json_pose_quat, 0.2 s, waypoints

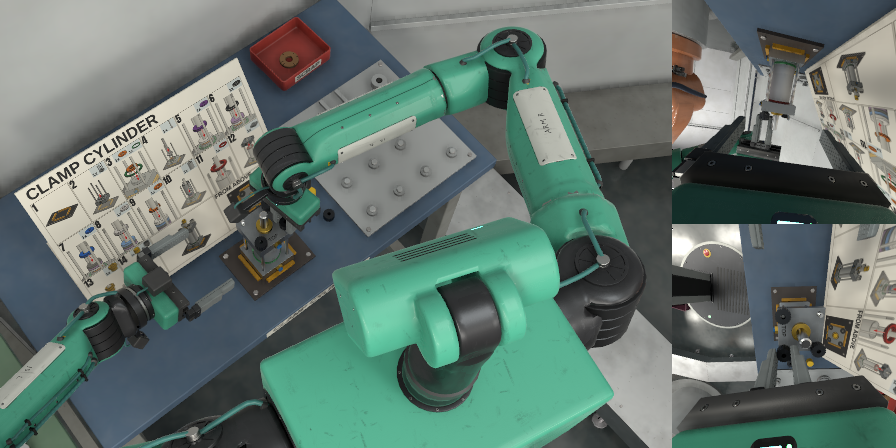R 461 -14 159, 0 0 -100, 93 36 0, 20. L 464 134 138, 26 -94 -21, 96 26 0, 110. Base. Camera -90 230 1436, 36 -22 -91, -46 -89 4
{"right": {"position": [0.461, -0.014, 0.159], "rotation": [0.000, 0.565, 0.825, 0.000], "gripper": 0.020}, "left": {"position": [0.464, 0.134, 0.138], "rotation": [0.500, 0.471, 0.617, -0.383], "gripper": 0.110}, "base": [0.000, 0.000, 0.000]}

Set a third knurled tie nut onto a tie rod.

{"right": {"position": [0.461, -0.014, 0.158], "gripper": 0.012}}
